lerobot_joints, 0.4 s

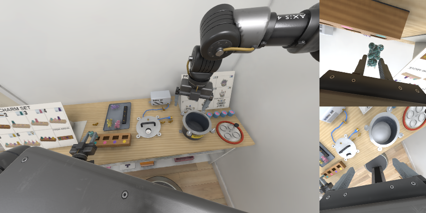R joints 115 6 -98 105 -79 23 -171, 456 -34 1134, 0 0 -100, 0 -100 0, 110. L joints -37 56 -43 117 76 -7 -143, 299 493 886, 94 30 -17, -31 95 0, 34. Torso joints 802. Base. Camera 125 19 1493, 62 16 -77, 25 -97 0
{"right_j1.pos": 115.0, "right_j2.pos": 6.2, "right_j3.pos": -97.7, "right_j4.pos": 104.6, "right_j5.pos": -78.8, "right_j6.pos": 22.8, "right_j7.pos": -171.1, "right_grip.pos": 100, "left_j1.pos": -37.2, "left_j2.pos": 55.7, "left_j3.pos": -42.8, "left_j4.pos": 116.9, "left_j5.pos": 76.2, "left_j6.pos": -7.3, "left_j7.pos": -143.0, "left_grip.pos": 31, "t1.pos": 801.9, "forward.pos": 0.0, "left.pos": 0.0, "turn_left.pos": 0.0}

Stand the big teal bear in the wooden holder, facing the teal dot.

{"right_j1.pos": 115.1, "right_j2.pos": 6.2, "right_j3.pos": -97.7, "right_j4.pos": 104.5, "right_j5.pos": -78.8, "right_j6.pos": 22.9, "right_j7.pos": -171.2, "right_grip.pos": 100, "left_j1.pos": -39.2, "left_j2.pos": 53.4, "left_j3.pos": -38.3, "left_j4.pos": 115.6, "left_j5.pos": 72.2, "left_j6.pos": -5.9, "left_j7.pos": -143.0, "left_grip.pos": 22, "t1.pos": 801.1, "forward.pos": -0.1, "left.pos": 0.0, "turn_left.pos": 0.0}
